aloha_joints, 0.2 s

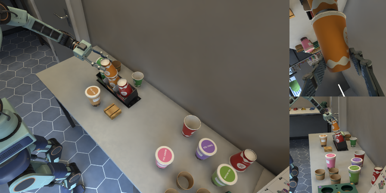R joints -44 50 -22 93 -61 71 -28, 593 1 268, 33 -90 -28, 93 26 25, 58. Torso joints 406. Base. Camera 175 -659 915, 49 40 -78, 69 -72 6
[-0.764, 0.876, -0.379, 1.627, -1.065, 1.247, -0.493, 0.42, 0.406, 0.000, 0.000, 0.000]

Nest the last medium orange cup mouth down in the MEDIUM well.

[-0.762, 0.881, -0.378, 1.625, -1.063, 1.244, -0.490, 0.41, 0.406, 0.000, 0.000, 0.000]
